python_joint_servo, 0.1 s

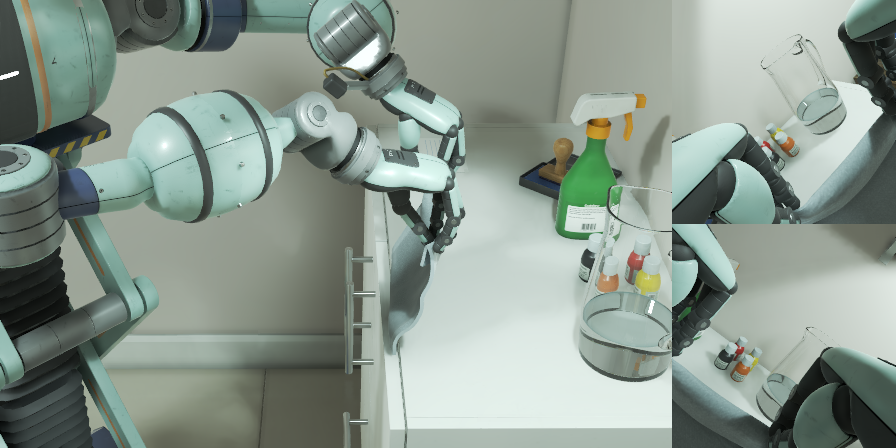R joints 89 -8 -90 76 -127 48 -131, 536 291 163, 16 23 -96, 61 74 28, 0, tips 15 39 125, 20 47 124, 4 52 127, -12 47 122. L joints 24 76 -14 136 46 -97 71, 445 399 157, 6 6 -100, -86 -51 -8, 0, tips 14 -37 125, 21 -51 126, 4 -52 126, -12 -47 122. Torso joints 342. Camera 1137 -483 765, -60 61 -52, 71 70 0
right.servo_j([1.562, -0.143, -1.574, 1.333, -2.225, 0.833, -2.287])
right.gripper.move(0.000)
right.move_thumb(0.015, 0.039, 0.125)
right.move_index(0.020, 0.047, 0.124)
right.move_middle(0.004, 0.052, 0.127)
right.move_ring(-0.012, 0.047, 0.122)
left.servo_j([0.416, 1.319, -0.244, 2.369, 0.805, -1.693, 1.245])
left.gripper.move(0.000)
left.move_thumb(0.014, -0.037, 0.125)
left.move_index(0.021, -0.051, 0.126)
left.move_middle(0.004, -0.052, 0.126)
left.move_ring(-0.012, -0.047, 0.122)
torso.move(0.342)

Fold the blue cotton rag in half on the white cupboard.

right.servo_j([1.452, -0.172, -1.593, 1.220, -2.401, 0.663, -2.253])
right.move_thumb(0.017, 0.057, 0.118)
right.move_index(0.019, 0.039, 0.121)
right.move_middle(0.004, 0.045, 0.123)
right.move_ring(-0.012, 0.048, 0.122)
left.servo_j([0.313, 1.315, -0.263, 2.283, 0.676, -1.542, 1.236])
left.move_thumb(0.016, -0.056, 0.118)
left.move_index(0.020, -0.041, 0.122)
left.move_middle(0.005, -0.046, 0.123)
